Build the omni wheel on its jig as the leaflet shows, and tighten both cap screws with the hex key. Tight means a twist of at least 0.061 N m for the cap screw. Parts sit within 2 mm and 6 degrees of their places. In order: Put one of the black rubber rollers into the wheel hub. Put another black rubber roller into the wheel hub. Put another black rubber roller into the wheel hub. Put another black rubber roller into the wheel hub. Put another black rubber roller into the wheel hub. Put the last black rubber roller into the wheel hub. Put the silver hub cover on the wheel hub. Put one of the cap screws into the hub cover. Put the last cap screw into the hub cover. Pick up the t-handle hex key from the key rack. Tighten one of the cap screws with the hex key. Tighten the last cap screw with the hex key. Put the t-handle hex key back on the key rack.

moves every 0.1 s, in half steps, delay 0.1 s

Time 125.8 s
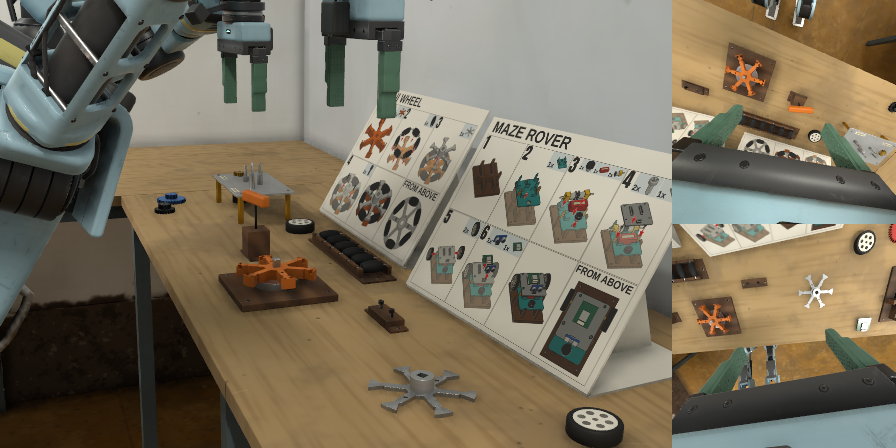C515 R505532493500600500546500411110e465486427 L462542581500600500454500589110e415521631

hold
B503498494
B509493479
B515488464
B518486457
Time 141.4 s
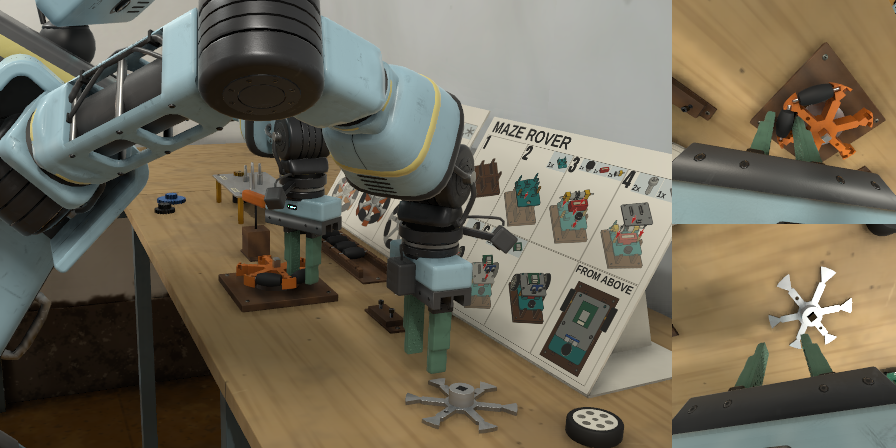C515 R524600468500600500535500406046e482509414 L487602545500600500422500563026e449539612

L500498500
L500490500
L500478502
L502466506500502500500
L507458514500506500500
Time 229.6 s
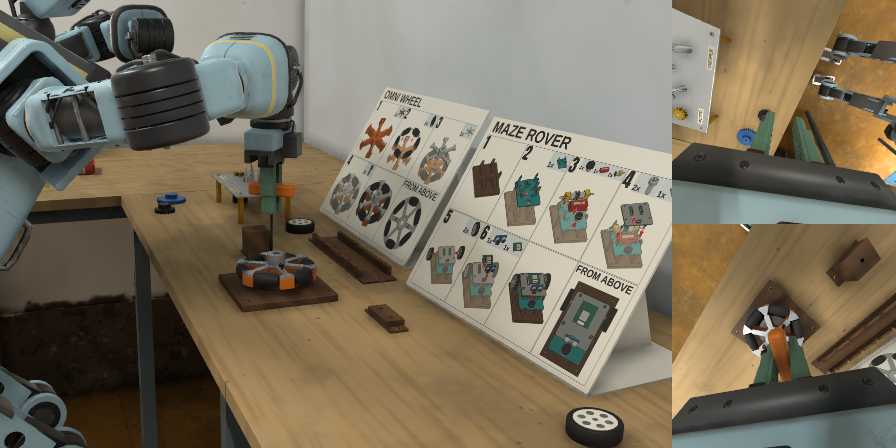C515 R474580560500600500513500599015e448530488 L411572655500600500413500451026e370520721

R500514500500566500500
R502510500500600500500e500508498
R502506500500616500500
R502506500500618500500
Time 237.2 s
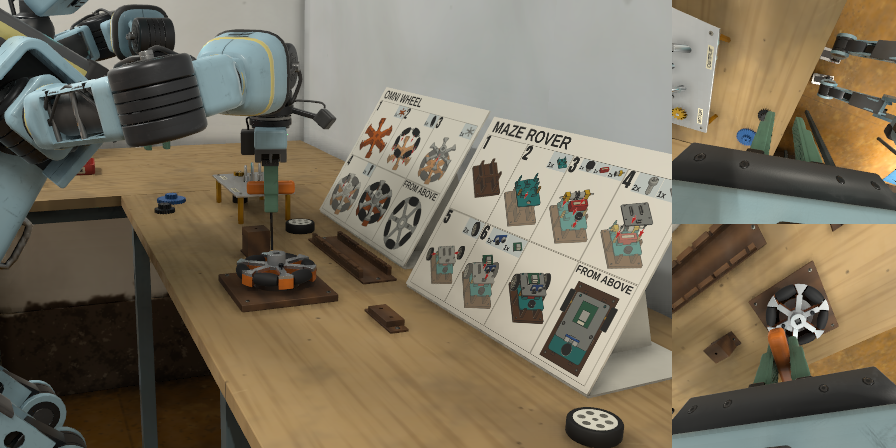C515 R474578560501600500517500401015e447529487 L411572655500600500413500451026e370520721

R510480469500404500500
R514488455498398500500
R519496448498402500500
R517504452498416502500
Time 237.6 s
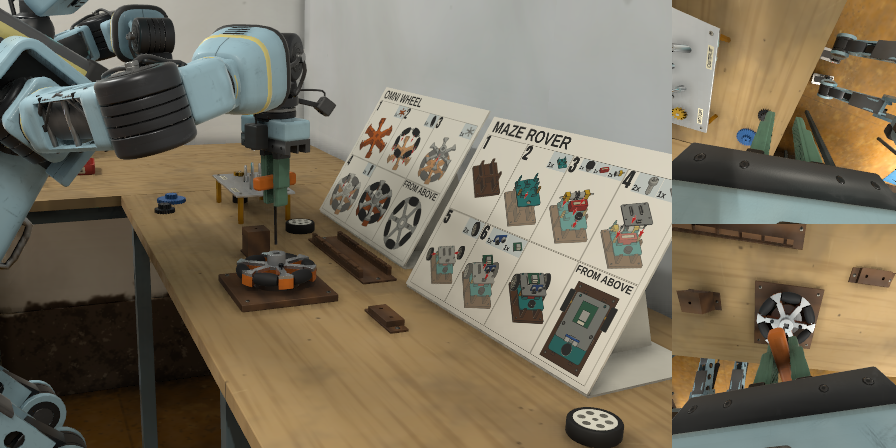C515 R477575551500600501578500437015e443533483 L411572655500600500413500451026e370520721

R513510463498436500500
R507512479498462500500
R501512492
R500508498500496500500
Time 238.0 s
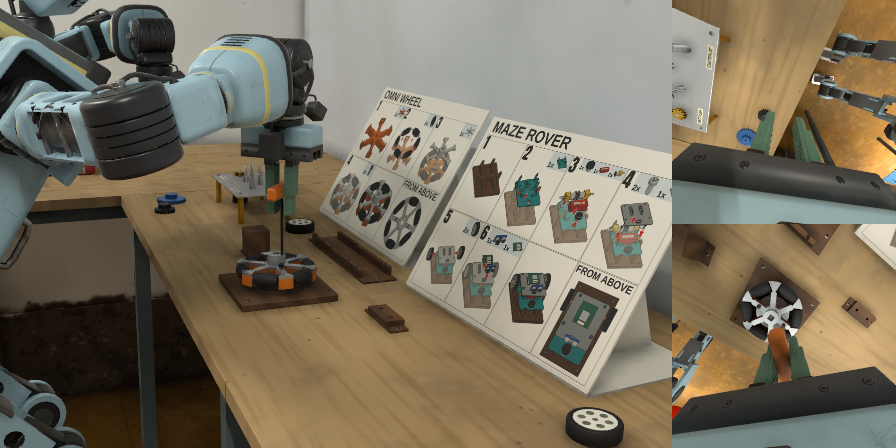C515 R479577546500600500593500464015e441537481 L411572655500600500413500451026e370520721

hold
hold
hold
R498504502500502500500
R498510502500506500500
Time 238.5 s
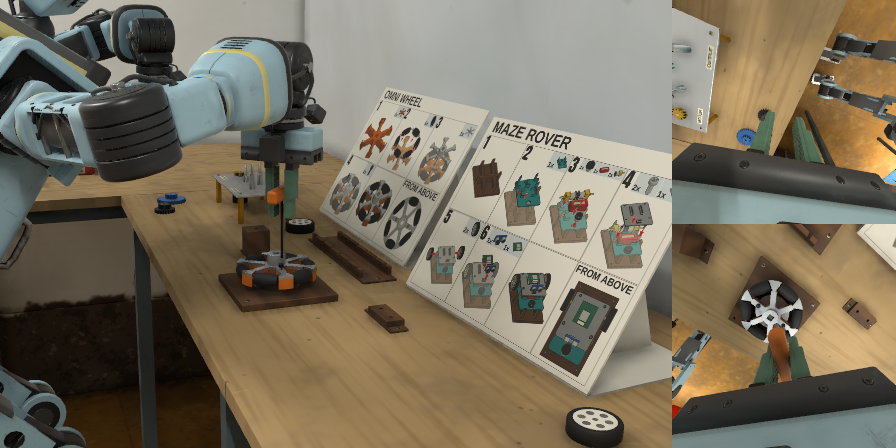C515 R479578546500600500593500464015e441537480 L411572655500600500413500451026e370520721

R498514500500508500500
R500516500500514500500
R500510502500548500500
R498504502500584500500
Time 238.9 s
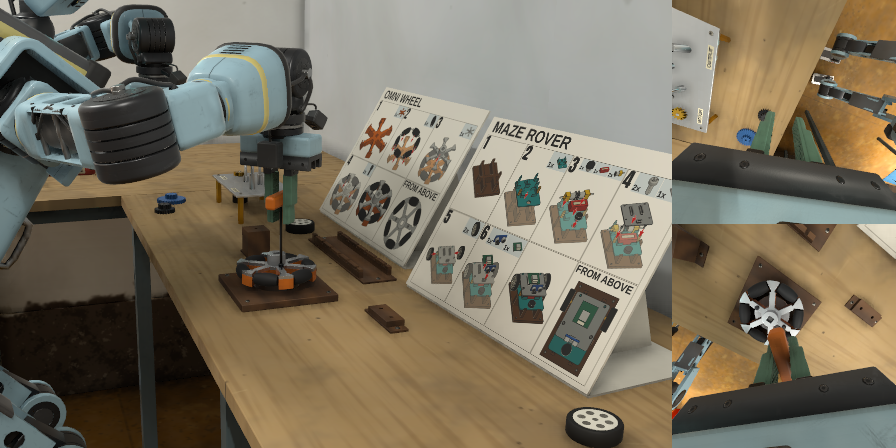C515 R479581546500600500589500455015e440538480 L411572655500600500413500451026e370520721

R498502500500602500500
R498502500502606500500
R498502498502604500500
R498502498500606500500
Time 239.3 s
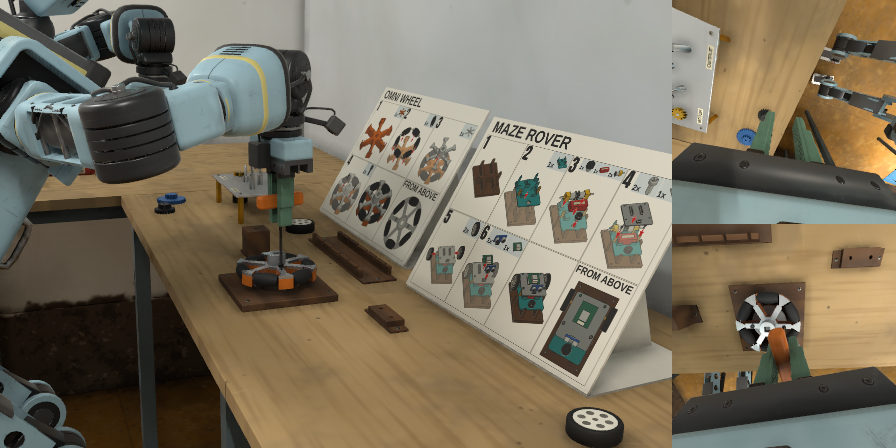C515 R478581546501600500534500406015e440538480 L411572655500600500413500451026e370520721

R500502498500606502500
R500502500500606502500
R500502500500604500500
R500502500500604500500e502506500
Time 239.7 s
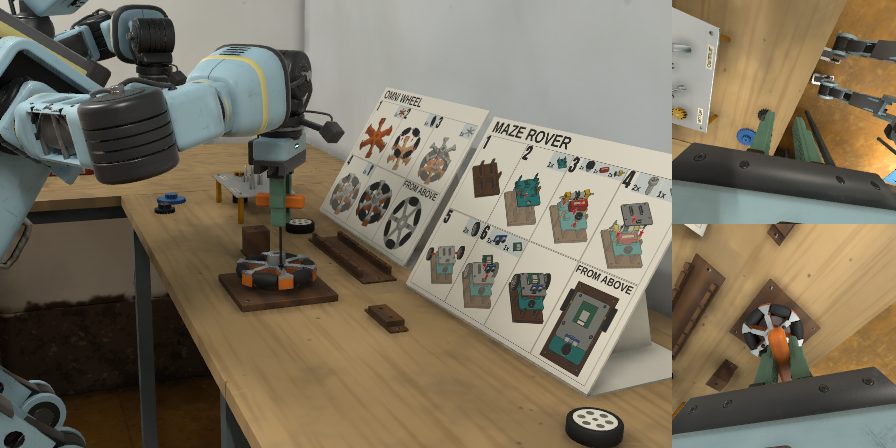C515 R479581546500600500458500409015e440538480 L411572655500600500413500451026e370520721

R500502500500604500500e502506502
R500502500500606500500
R500502500500606500500
R500502500500598500500
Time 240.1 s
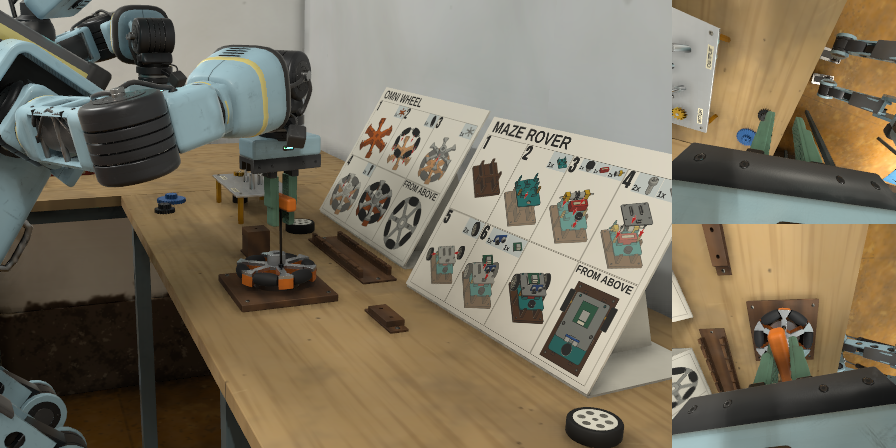C515 R479581546500600500406500465015e440538480 L411572655500600500413500451026e370521721

R500502500500562500500
R500502500500524500500
hold
hold
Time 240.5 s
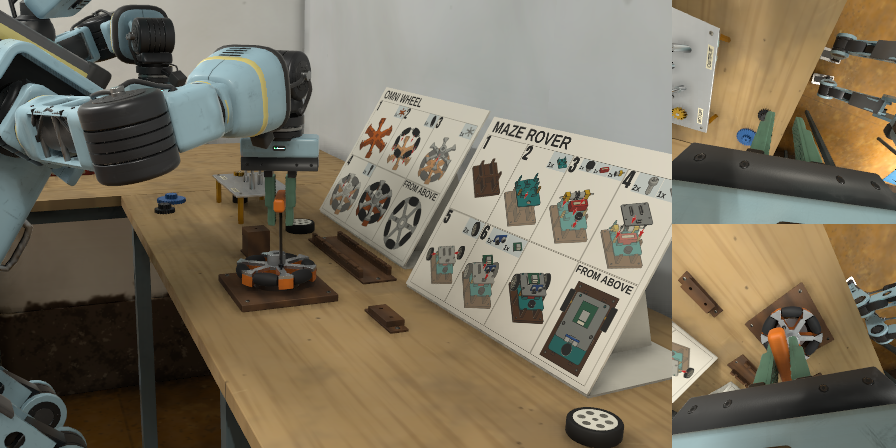C515 R479581546500600500400500503015e440538480 L411572655500600500413500451026e370521721

R500490500500478500500
R500482500500452500500
R500484500500420502500
R500494500500394502500
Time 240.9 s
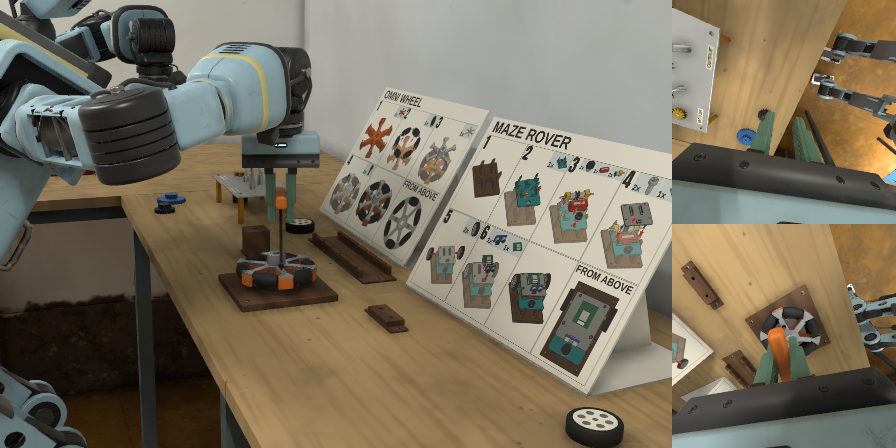C515 R479579546500600500402500479015e440537480 L411572655500600500413500451026e370521721

R500500500500382500500
R500500500500380500500
R500500500500382500500
R500498500500382500500
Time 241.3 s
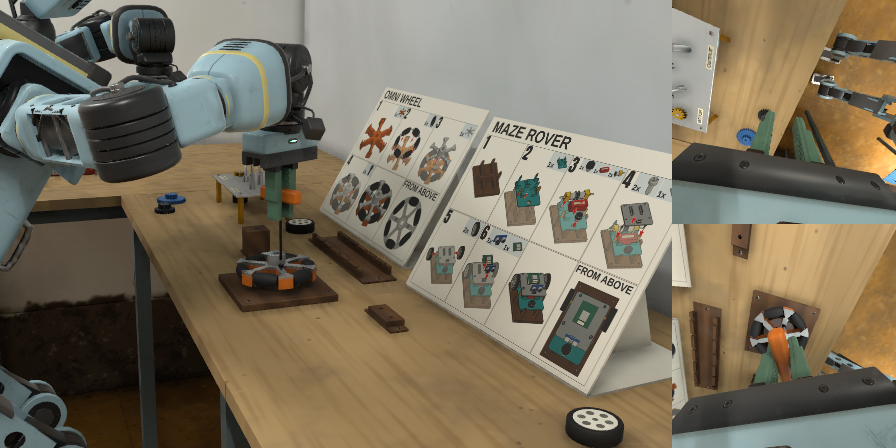C515 R479578546500600500453500412015e440537480 L411572655500600500413500451026e370521721

R500500500500382500500
R500500500500380500500
R500500500500382500500
R500500500500384500500
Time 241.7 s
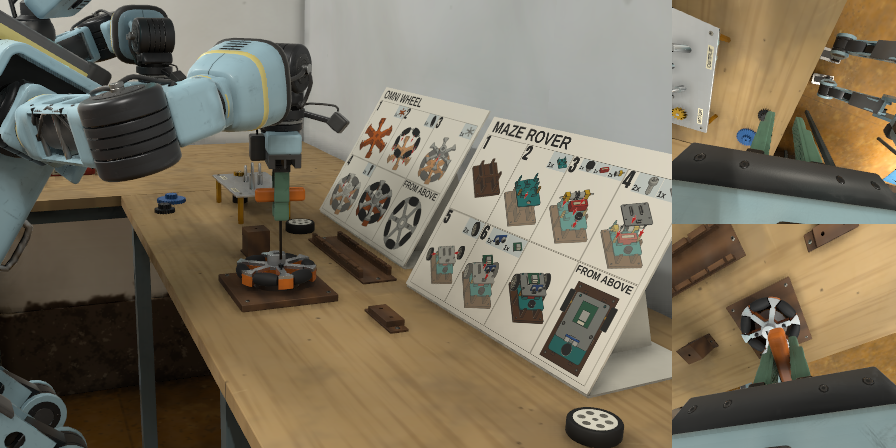C515 R479578546500600500538500408015e440537480 L411572655500600500413500451026e370521721

R500500500500384500500
R500500500500382500500
R500500500500382500500
R500500500500380500500
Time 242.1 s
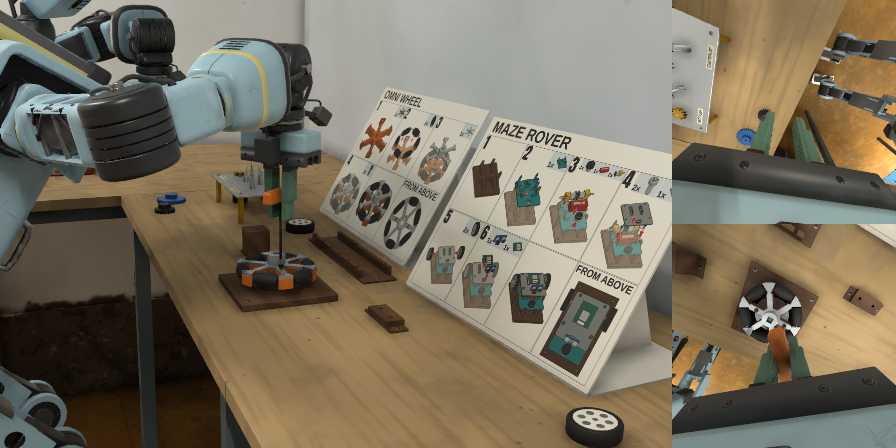C515 R478578546500600500595500470015e440537480 L411572655500600500413500451026e370521721

R502500500500380500500
R502500500500380500500e502506500
R500500500500380500500
R498500500500380500500
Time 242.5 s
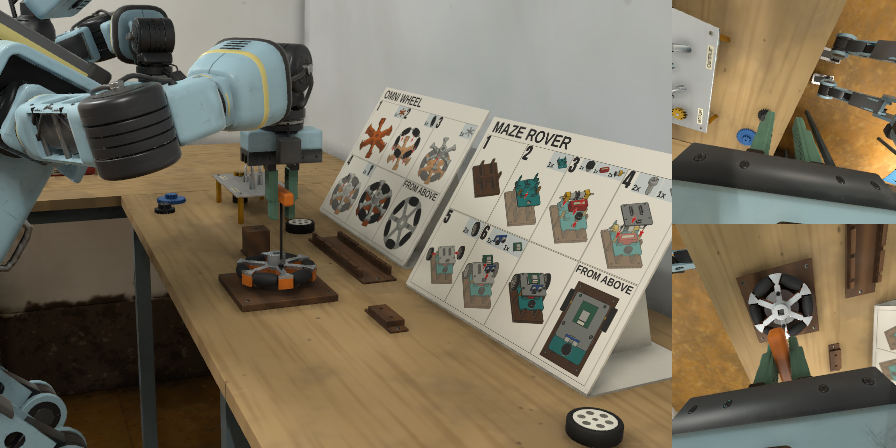C515 R479579546500600500583500555015e440538480 L411572655500600500413500451026e370521721

R500498500500380500500
R500500500500382500500
R500500500500382500500
R500500500500380500500
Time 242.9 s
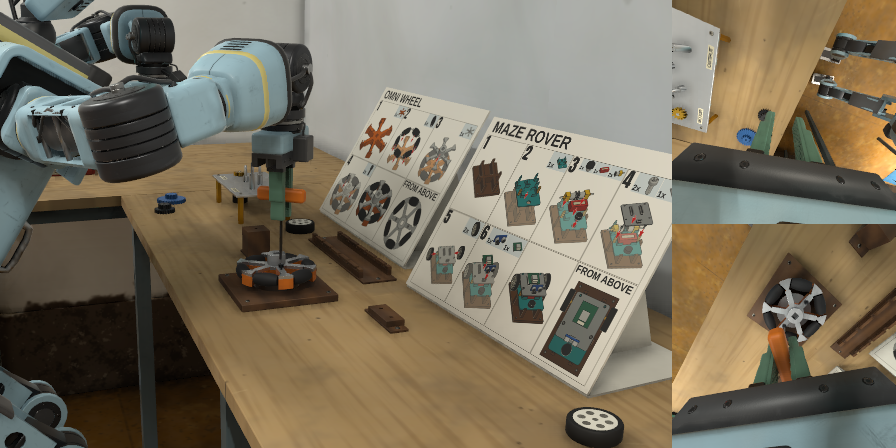C515 R479578546500600500499500600015e440537481 L411572655500600500413500451026e370521721

R500500500500380500500
R500502502500388500500
R500510502500440500500
R500518500500506500500
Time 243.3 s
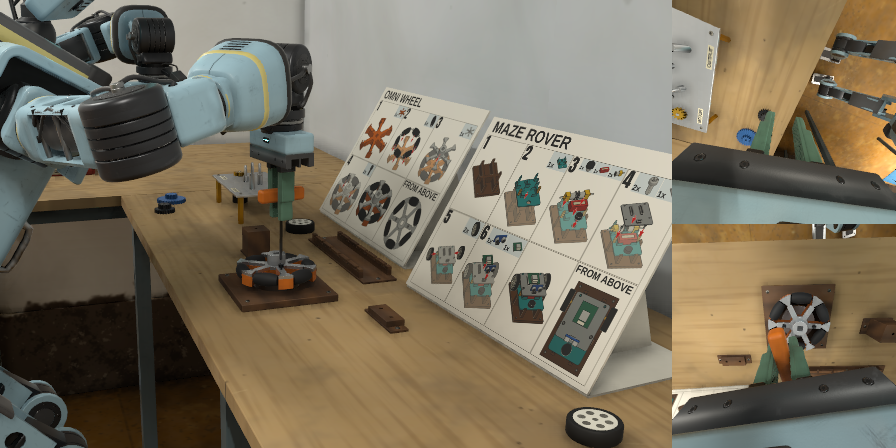C515 R479579546500600499434500575015e441537481 L411572655500600500413500451026e370521721

R500514498502564500500
R500506500500600500500
R500502502500614500500
R500502502500614500500
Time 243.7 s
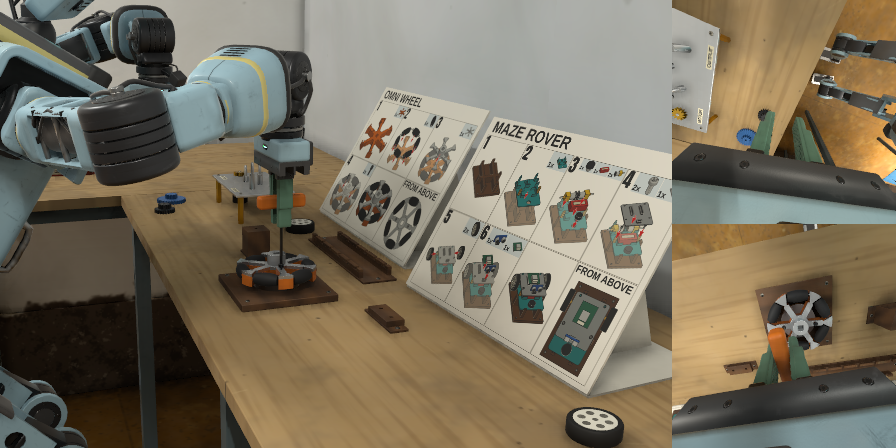C515 R479581546500600500480500598015e440538480 L411572655500600500413500451026e370521721

R500502500500616500500
R500502500502616500500
R498502500502616500500
R498502500500618500500
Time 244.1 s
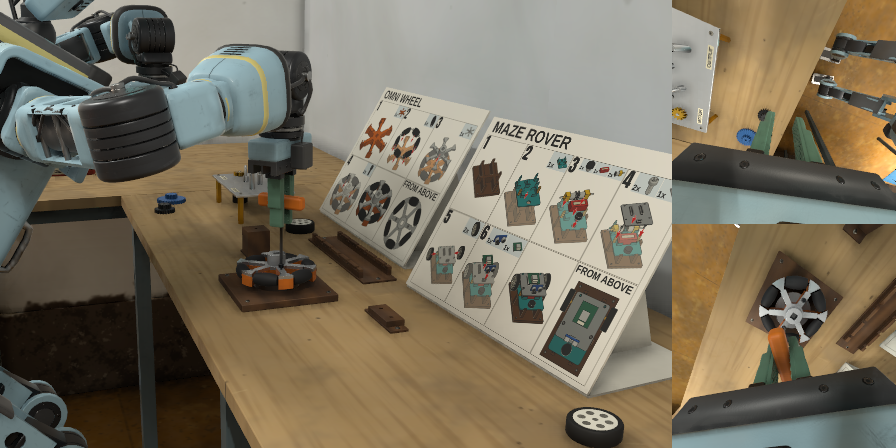C515 R479581546500600500561500579015e440538480 L411572655500600500413500451026e370521721

R500502500500620500500
R500502500500620500500e502508500 Le502500500
R500502498502620500500
R500502498502624500500
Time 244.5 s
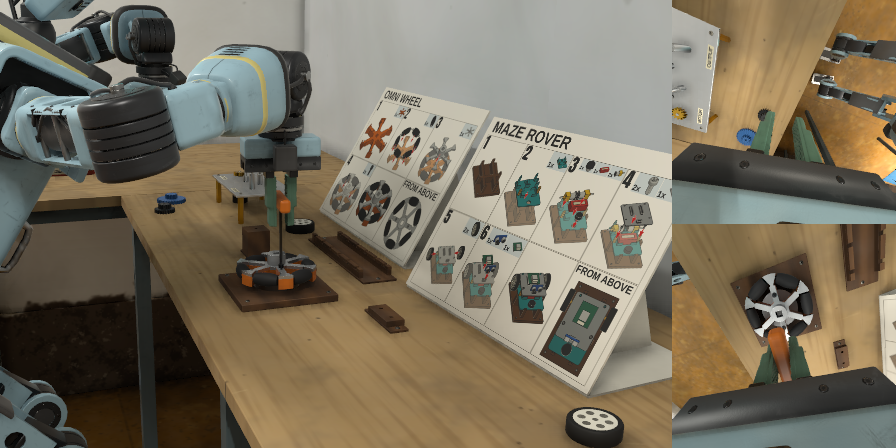C515 R479581546501600499600499505015e440539480 L411572655500600500413500451026e370521721

R502502500500620500500
R502502500500616500500
R502502500500614500500
R500502500500616500500
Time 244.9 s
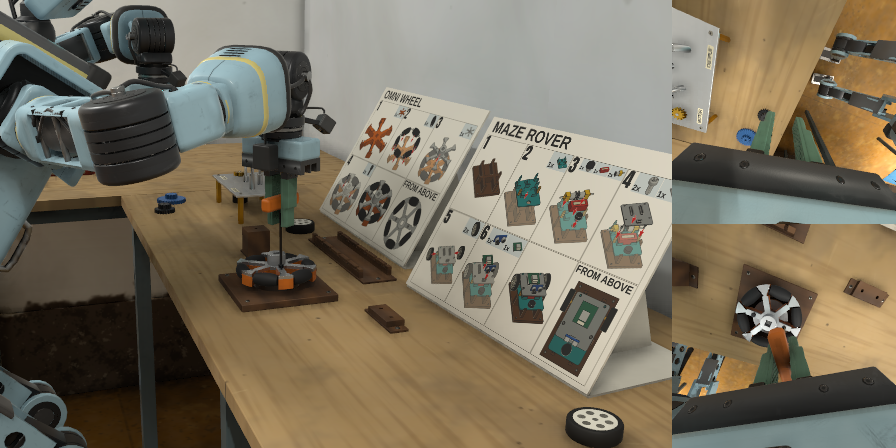C515 R479581546500600500558500419015e440538480 L411572655500600500413500451026e370521721

R500502500500616500500
R500502500500614498500
R500502500500614500500
R500502500500614500500
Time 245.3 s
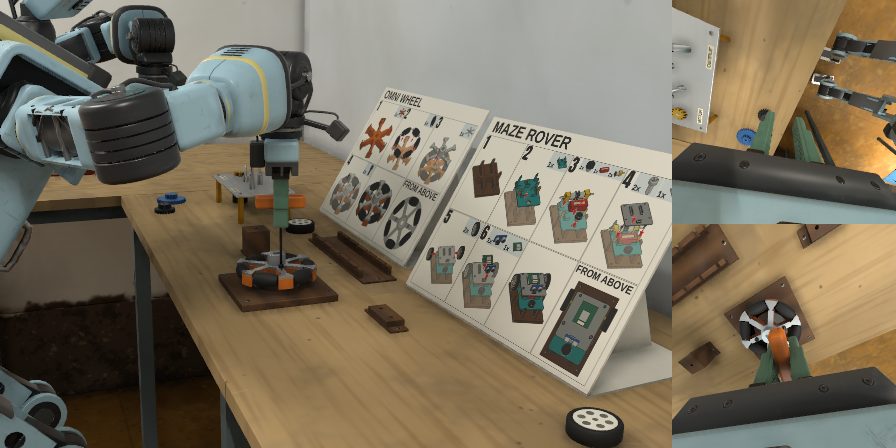C515 R479581546500600499488499401015e440538480 L411572655500600500413500451026e370521721

R500502500500616500500
R500502500500616498500
R500502500500618500500
R500502500500618500500
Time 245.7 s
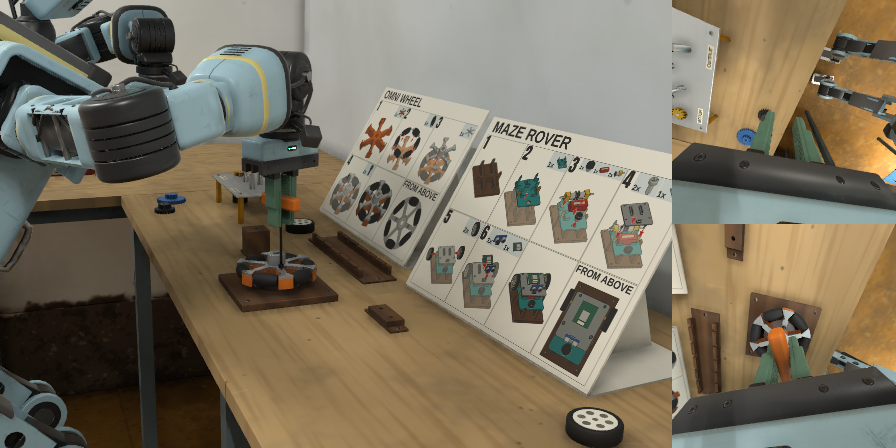C515 R479581546500600499417500445015e440538480 L411572655500600500413500451026e370521721

R500502500500602500500
R500502500500558500500
hold
R500502500500502500500
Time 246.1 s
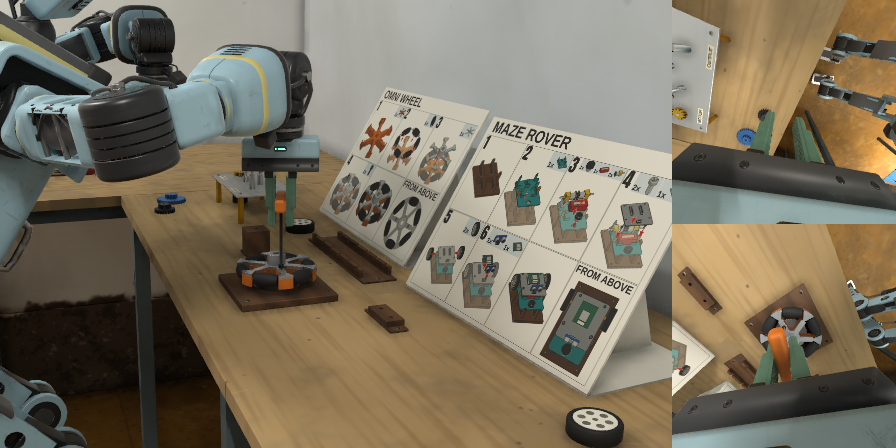C515 R479581546500600500400500501015e440537480 L411572655500600500413500451026e370521721

hold
hold
R500492500500478500500
R500482500500452500500
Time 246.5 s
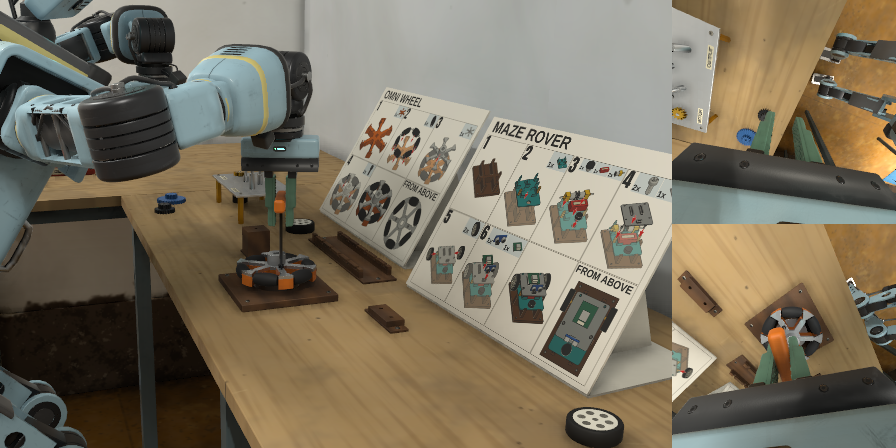C515 R479581546500600500400500495015e440537480 L411572655500600500413500451026e370521721

R500484500500420500500
R500494500500394500500
R498500500500382500500
R498500500500382502500
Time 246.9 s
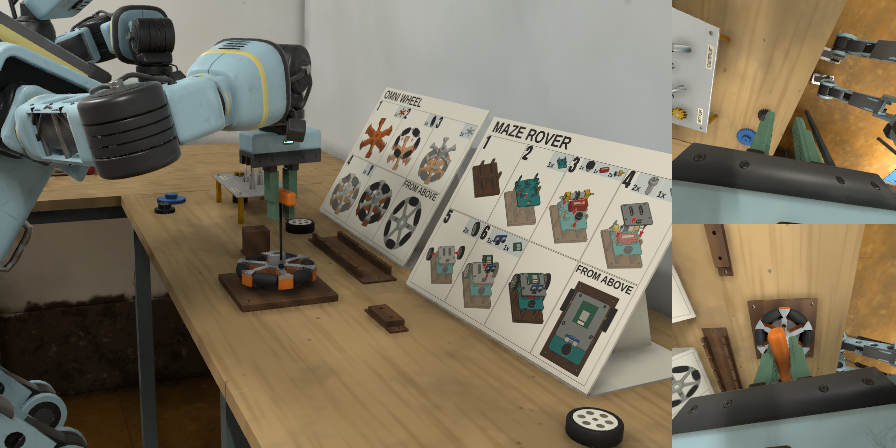C515 R478579546501600500428500431015e440537480 L411572655500600500413500451026e370521721

R500500498500380502500
R502498498500380500500
R500500500500380500500
R500500500500380500500
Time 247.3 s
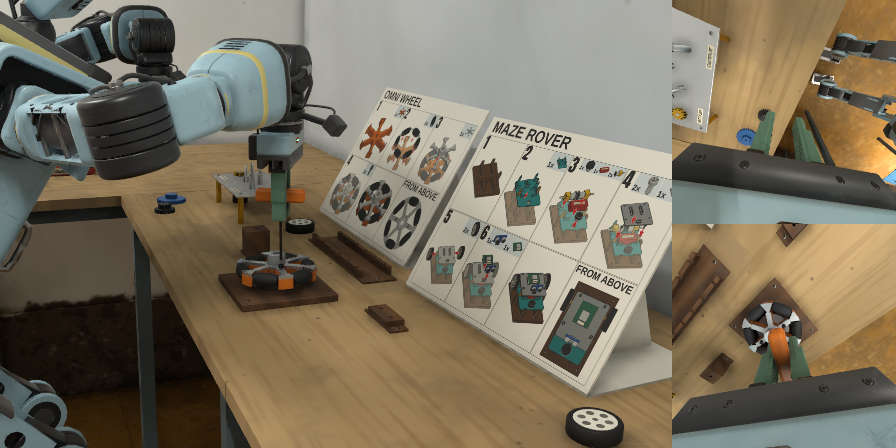C515 R479579546500600500508500400015e440537480 L411572655500600500413500451026e370521721

R500500500500380500500
R500500500500380500500
R500500500500380500500
R500500500500380500500
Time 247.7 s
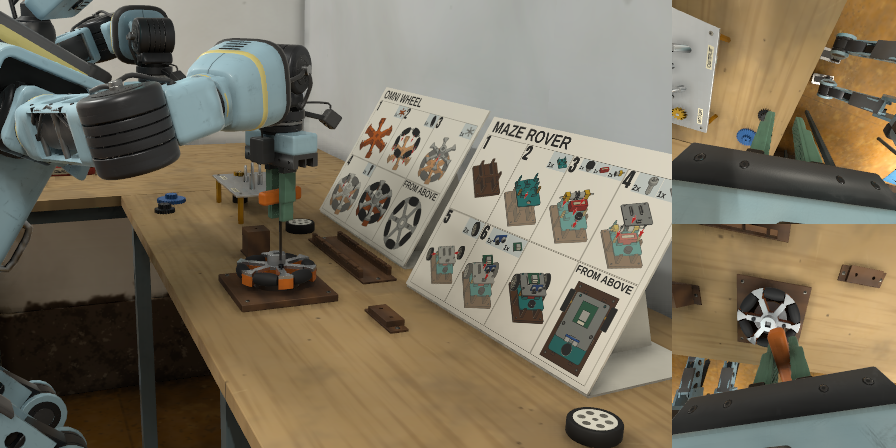C515 R479579546500600500589500454015e440537480 L411572655500600500413500451026e370521721

R500500500500382500500
R500500500500382500500
R502500500500380500500e502504500
R502500500500380500500e504506503
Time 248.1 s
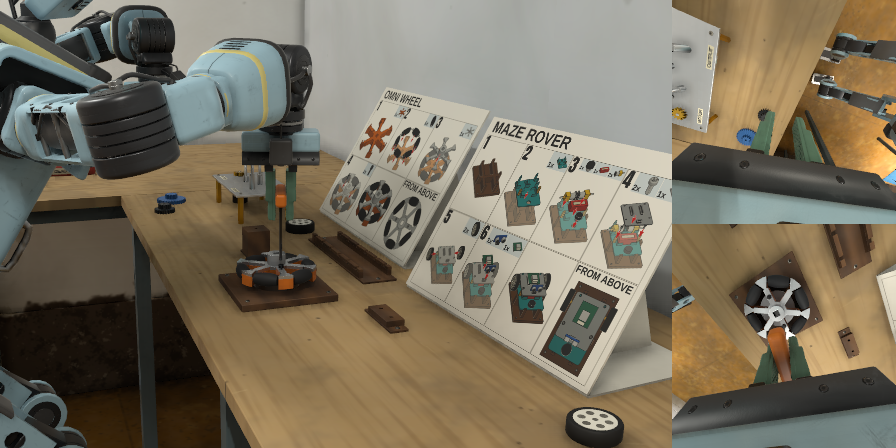C515 R479579546500600500596500529015e440537480 L411572655500600500413500451026e370521721

R500500500500380500500
R500498500500380500500
R500498500500380500500
R500500500500380500500
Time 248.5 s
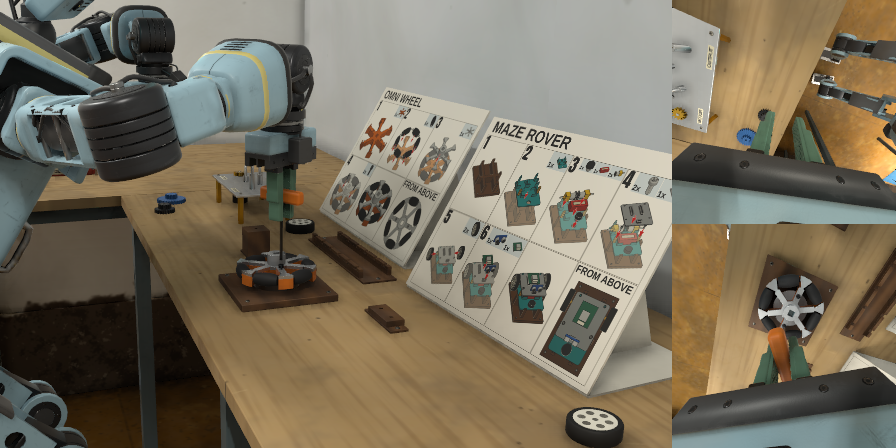C515 R479579546500600500538500593015e440537481 L411572655500600500413500451026e370521721

R500500502500380500500
R500500502500382500500
R498500500500382500500
R500504500502390500500
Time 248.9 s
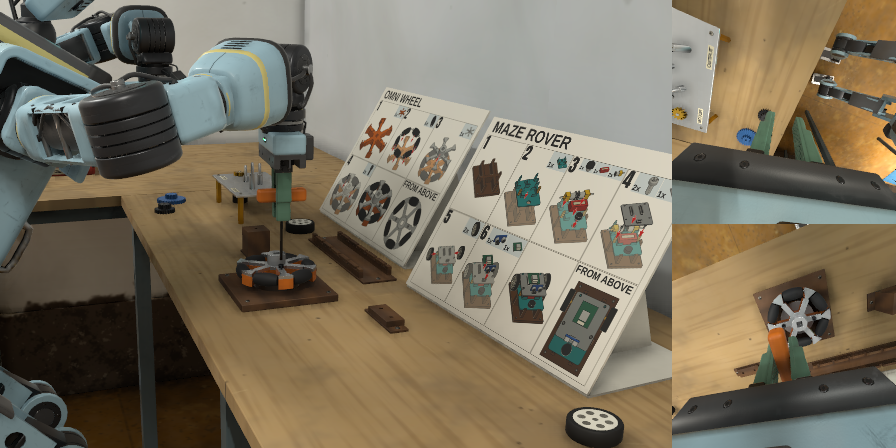C515 R479579546500600499452501588015e440537481 L411572655500600500413500451026e370521721

R500512500502446500500
R500518498500512500500
R500514498500566500500
R502504500500598500500
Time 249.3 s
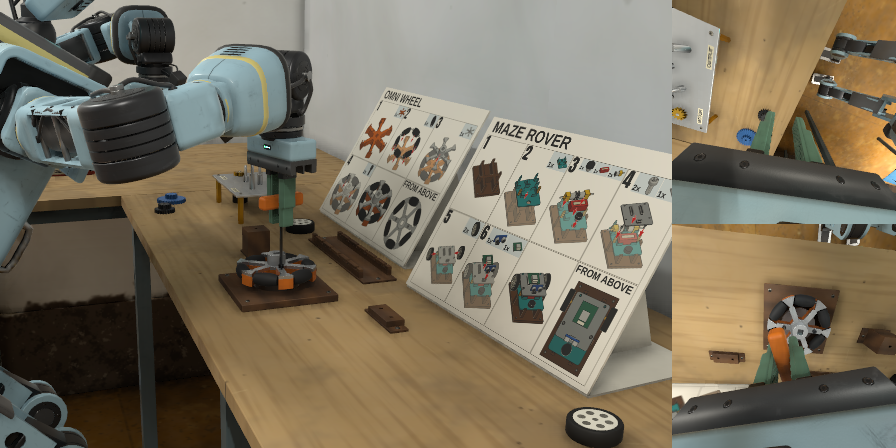C515 R479581546500600500450500586015e440538480 L411572655500600500413500451026e370521721

R502502500500614500500
R500502502500616500500
R500502500500616500500
R500502500500614500500
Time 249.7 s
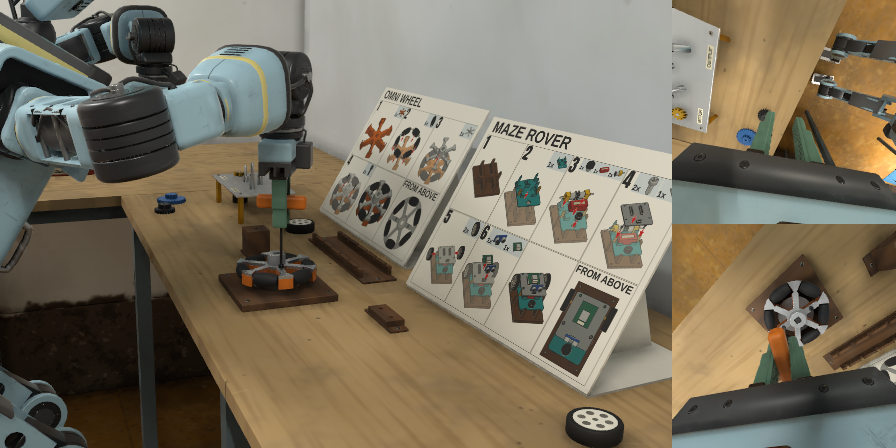C515 R479581546500600500532500595015e440538480 L411572655500600500413500451026e370521721

R500502500500614500500
R500502500500614500500
R500502500500616500500
R500502500500616500500
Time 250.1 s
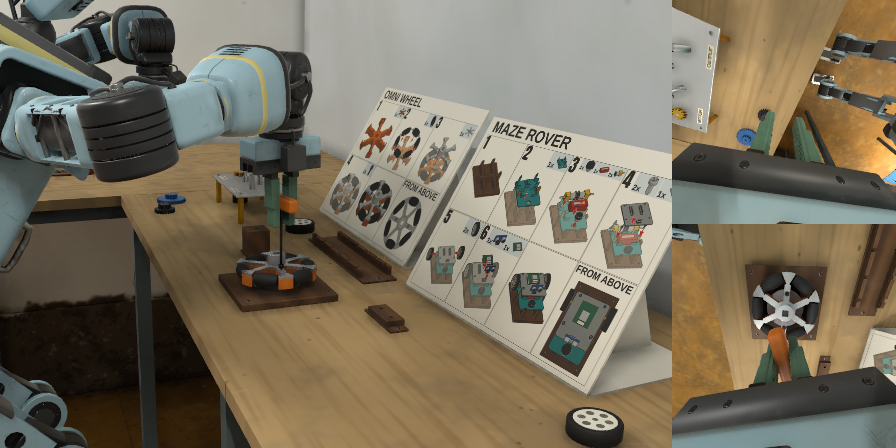C515 R479581546500600500592500539015e440537480 L411572655500600500413500451026e370521721

R500502500500614500500e502506498
R500502500500614500500e502508500
R500502500500616500500
R500502500500616500500
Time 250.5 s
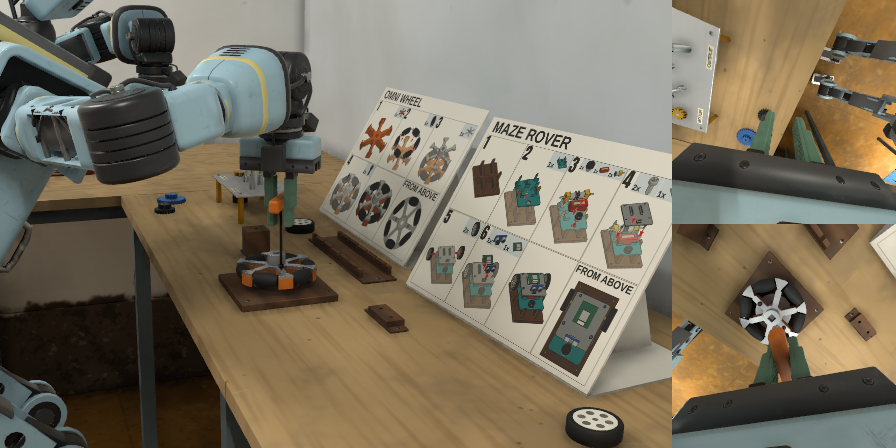C515 R479581546500600500590499456015e440538480 L411572655500600500413500451026e370521721

R502502500502614500500
R502502500502614500500
R500502500500616500500
R500502502500616500500
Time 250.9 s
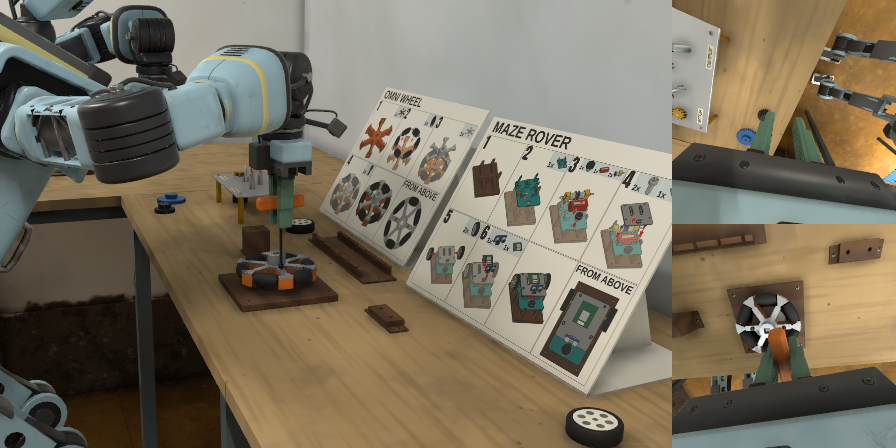C515 R479581546500600500515500401015e440538480 L411572655500600500413500451026e370521721

R500502502500614500500
R500502502500614500500
R498502500500614500500
R500502500502616498500
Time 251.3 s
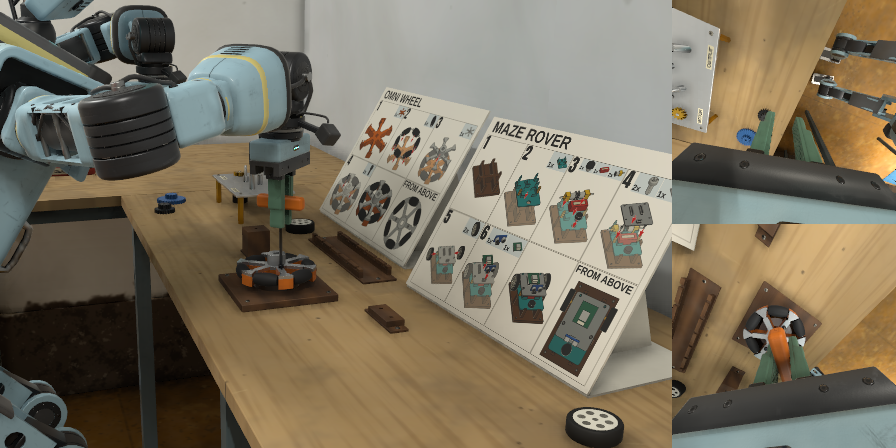C515 R479581546500600499444499417015e440537480 L411572655500600500413500451026e370521721

R500502500502614500500
R500502500500614500500
R500502500500612500500
R500502500500576500500
